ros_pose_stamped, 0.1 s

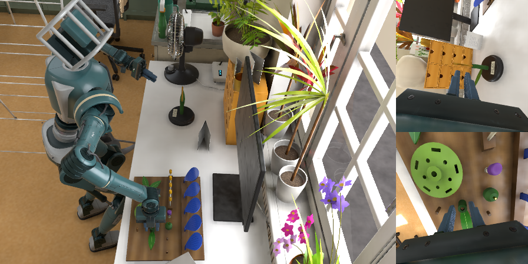R 117 -572 769, 0 0 -100, 91 -40 0, 32. L 401 109 945, 54 -80 -24, -14 20 -97, 11. Base. Camera -127 -1315 2111, 35 61 -71, 89 -44 6
right_pose: {position: {x: 0.1171, y: -0.5725, z: 0.7695}, orientation: {x: 0.838, y: 0.546, z: 0.000, w: 0.000}}
right_gripper: {position: 0.0318}
left_pose: {position: {x: 0.4015, y: 0.1094, z: 0.9452}, orientation: {x: -0.232, y: 0.753, z: -0.589, w: 0.180}}
left_gripper: {position: 0.0111}
base: {forward: 0.0000, left: 0.0000, turn_left: 0.000}

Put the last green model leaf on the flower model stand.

right_pose: {position: {x: 0.1178, y: -0.5727, z: 0.7695}, orientation: {x: 0.838, y: 0.546, z: 0.000, w: 0.000}}
right_gripper: {position: 0.0258}
left_pose: {position: {x: 0.4016, y: 0.1095, z: 0.9456}, orientation: {x: -0.232, y: 0.753, z: -0.589, w: 0.180}}
base: {forward: 0.0001, left: 0.0000, turn_left: 0.000}
